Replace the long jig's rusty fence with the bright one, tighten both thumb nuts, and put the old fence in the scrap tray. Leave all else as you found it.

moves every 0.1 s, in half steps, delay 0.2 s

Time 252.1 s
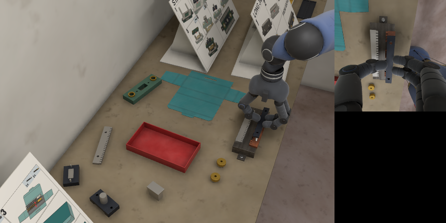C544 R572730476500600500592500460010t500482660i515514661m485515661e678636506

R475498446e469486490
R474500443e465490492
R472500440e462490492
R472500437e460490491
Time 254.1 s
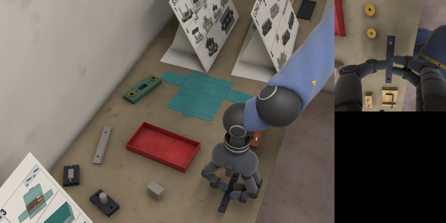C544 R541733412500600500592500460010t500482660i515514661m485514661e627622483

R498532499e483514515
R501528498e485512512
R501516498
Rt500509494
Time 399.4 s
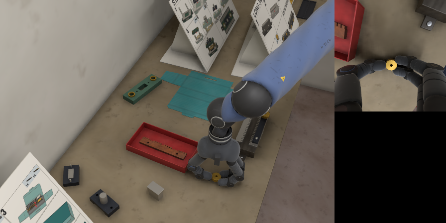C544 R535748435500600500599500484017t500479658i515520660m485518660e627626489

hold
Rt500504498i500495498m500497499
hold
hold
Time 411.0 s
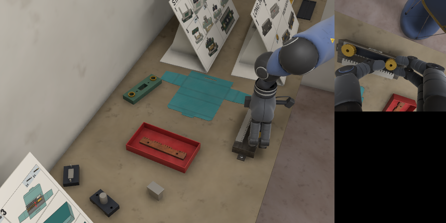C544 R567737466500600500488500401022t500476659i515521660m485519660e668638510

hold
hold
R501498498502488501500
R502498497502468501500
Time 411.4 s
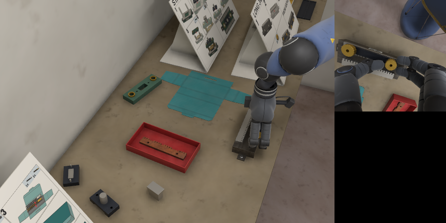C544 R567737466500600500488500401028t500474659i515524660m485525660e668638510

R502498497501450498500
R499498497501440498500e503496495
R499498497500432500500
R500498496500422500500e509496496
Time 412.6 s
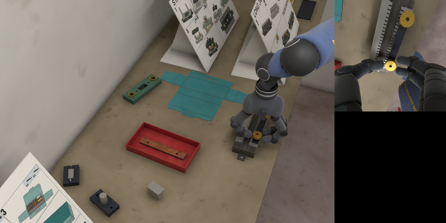C544 R567737466500600500600500494028t500474659i515524660m485525660e670635507

R499498497500408500500
R499496497500408500500e508496495
R499498497500408500500
R499498497500412500500e508496495
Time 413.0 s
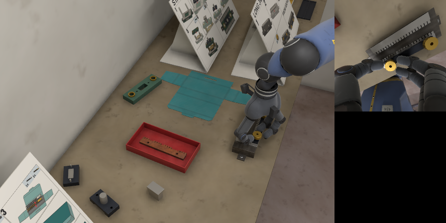C544 R567737466500600500579500561028t500474659i515524660m485525660e670633505

R499498497500416500500e499514516
R502496497500422500500e497524527
R501498498500430500500
R500498496500442500500
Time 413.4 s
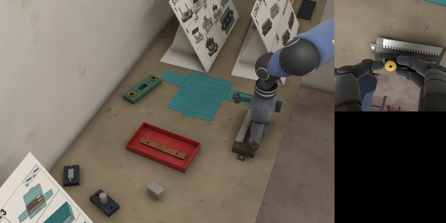C544 R567737465500600499524501597028t500474659i515524660m485525660e670633505

R500496496500452500500
R499498497500470500500
hold
hold
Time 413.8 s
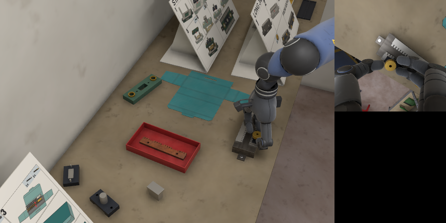C544 R567737465500600499482501598028t500474659i515524660m485525660e670635507

hold
Rt500507499i500495500m500495500
hold
Rt500506500i500495500
Rt500499500i500495500m500495501
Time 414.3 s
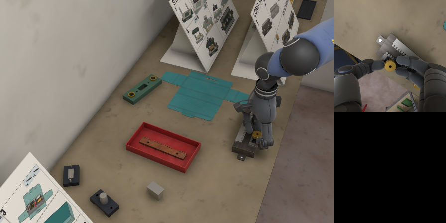C544 R567737465500600499481501598024t500476659i515522660m485523660e670635507

Ri500495500m500495500
R500498500t500499499i500495500m500499500
Rt500501499i500499500m500499500
Rt500505498i500498499m500497499
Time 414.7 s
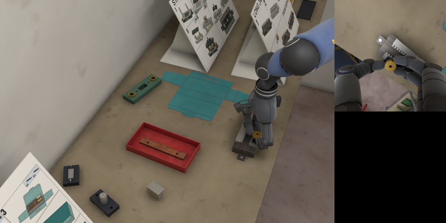C544 R567737465500600499481501598019t500476659i515517660m485518660e670635507

Rt500509496i500496497m500494497
Rt500509496i500495497m500494497
Rt500509496i500494497m500493497
Rt500510496i500493497m500493497
Rm500492497
Rt500511494i500492496m500491496
hold
R501496498500504500500
R501496498500516500500e504500500
R501496498500530500500
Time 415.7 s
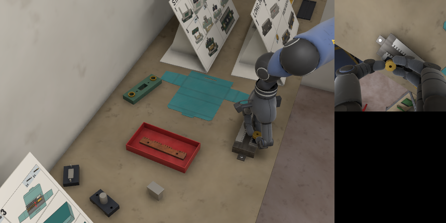C544 R567737465500600499481501598015t500478658i515515659m485516660e670635507

R501496498502538501500
R500496500500544500500
R500496500500550500500e503506507
R500496500500556500500
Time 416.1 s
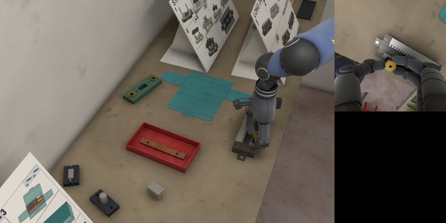C544 R567737465500600500501500600015t500478658i515515659m485516660e670635507

R500496500500560500500
R500496500500564500500e503506507
R501496498500568500500
R501496498500572500500
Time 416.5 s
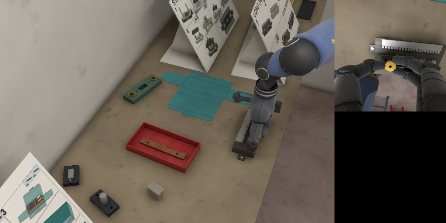C544 R567737466500600499541500591015t500478658i515514659m485516660e669636508

R501496498500574500500e502506508
R501496498500576500500
R501496498500578500500e503508507
R503496499500580500500
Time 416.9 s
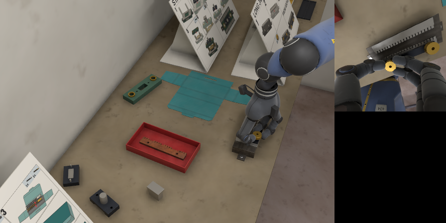C544 R567737466500600500582500557015t500478658i515514659m485516660e669637509

R501496498502580501500
R501496498500580500500e500506507
R501496498500582500500
R502496497500584500500e498506506
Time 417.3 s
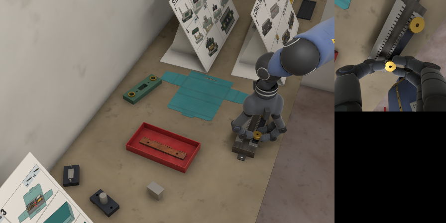C544 R567737466499600500600501499015t500478658i515514659m485517660e668638511

R502496497500584500500
R502496497500582500500e498508506
R502496497500580500500
R502496497500578500500e498508506
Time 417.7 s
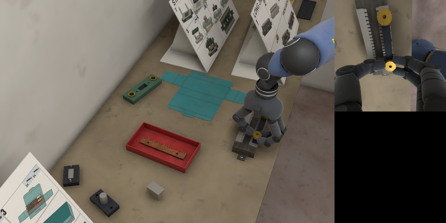C544 R567737466500600500579500439015t500478658i515514659m485516660e668639512

R501496498500578500500e509488487
R501496498500576500500e514480478
R502496497500572500500
R501496498500568500500e502504504
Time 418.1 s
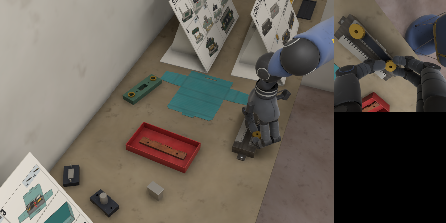C544 R567737466500600500530500405015t500478658i515514659m485517660e668639511

R499496497500566500500
R500496496500564500500
R499496497500558500500e501506506
R499496497500552500500
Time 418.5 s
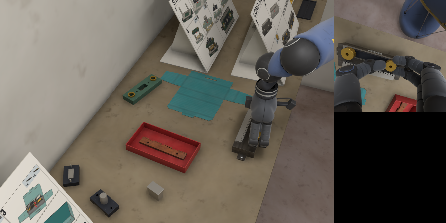C544 R567737465500600500477500403015t500478658i515515659m485517660e668638510

R499496497500548500500
R499498497500544500500
R501496498501538498500e500502500
R501496498501528498500
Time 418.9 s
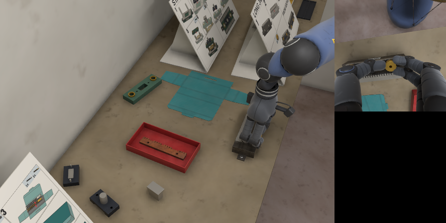C544 R567737465500600500439500420015t500478658i515515659m485517660e668639512

hold
R501496498500502500500t500508497i500495498m500492496
Rt500507497
Rt500508496i500494497m500491495
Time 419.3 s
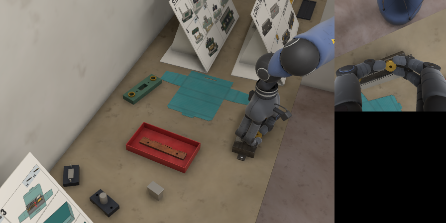C544 R567737465500600500424500435015t500479658i515515659m485517660e668639512

Rt500505498i500496498m500494498
Rt500501500i500499500m500499500
Rt500499500i500501500m500501500
Rt500498500i500502500m500502500
Rt500496499i500503499m500503499
Rt500494499i500508499m500506499
Rt500497499i500509499m500506499
R499498497t500499500i500507500
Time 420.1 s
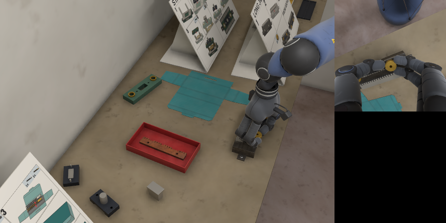C544 R568737465500600500424500435020t500476659i515517660m485520661e668639512

Rt500502500i500503500m500501500
Ri500500501
R499498497500494500500
R501498498500478500500
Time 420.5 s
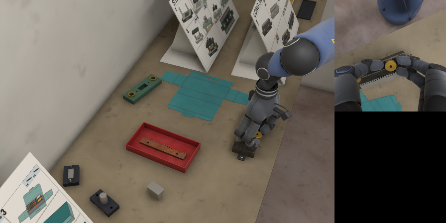C544 R567737465500600500424500435030t500473658i515525659m485525660e668639512

R501498498500462500500e506498499
R499498497500450500500
R499496497502442501500
R499498497502436501500e507498497
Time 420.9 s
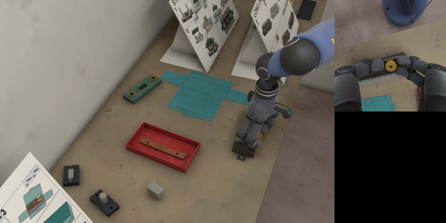C544 R568737465500600500436500423028t500474658i515525660m485525660e668639511

R499498497500428500500
R499496497500422500500e505496496
R499496497500418500500
R499498497500412500500e506496494
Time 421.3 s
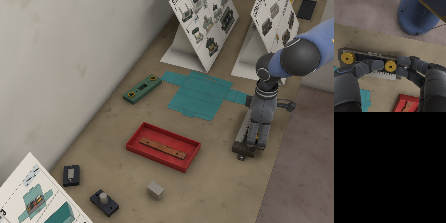C544 R567737465500600500480500402028t500474658i515525660m485525660e668638510

R499498497500410500500
R499496497502408501500e508496495
R499498497502408501500
R499498497500408500500e506496494
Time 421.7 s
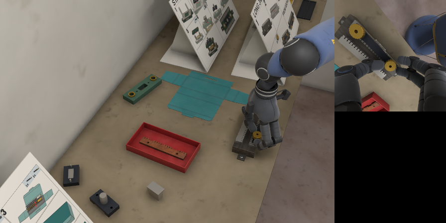C544 R567737465500600500545500411028t500474658i515525660m485525660e669636509

R499498497500408500500
R501496498500410500500e508496495
R501498498500410500500
R499498497502408501500e508496495
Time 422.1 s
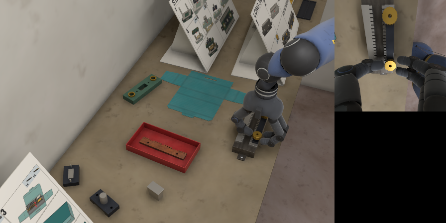C544 R567737466500600500593500463028t500474658i515525660m485525660e670635507

R499498497502408501500
R499496497500408500500e508496495
R501498498500408500500
R501498498500412500500e508496495
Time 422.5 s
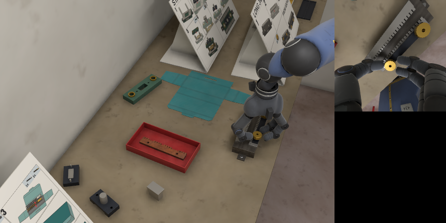C544 R567737466499600500595500532028t500474658i515525660m485525660e671634505

R499496497500416500500e499512513
R499496497500420500500e494522525
R500500500500424500500
R499498497500432500500
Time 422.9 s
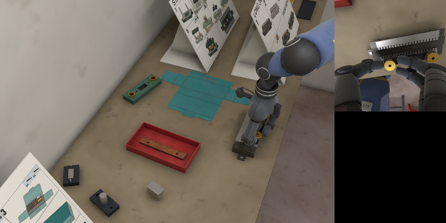C544 R567737466500600500553500585028t500474658i515525660m485525660e671633505

R500498496500440500500
R502498497500448500500e507498497
R501498498500456500500
R499498497502472501500
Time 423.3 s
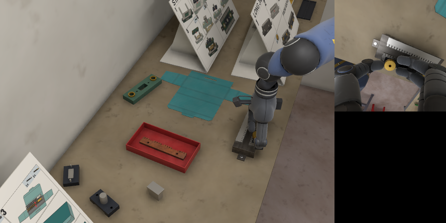C544 R567737466500600499503501600028t500474658i515525660m485525660e670635507

R499498497
R499498497500498500500
hold
R501498498t500501501i500498500m500499501
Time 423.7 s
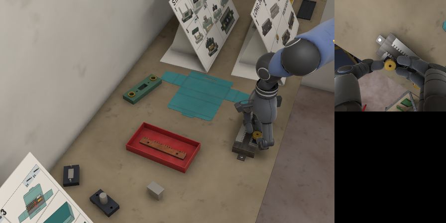C544 R567737466500600500480500598028t500474658i515525660m485525660e671634506

Rt500504501i500495500m500495501
Rt500504500i500495500m500495500
Rt500499500i500495500m500494500
Ri500495500m500494500
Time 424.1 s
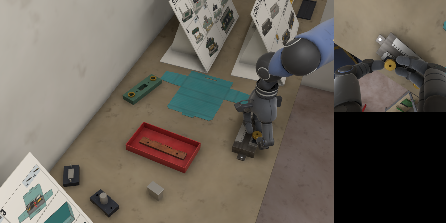C544 R567737466500600499480501598024t500476659i515522660m485522661e671634506

Ri500495500m500495500
Ri500495500m500495500
Ri500500499m500494500
Rt500504498i500498498m500498498
Rt500508497i500495497m500496497
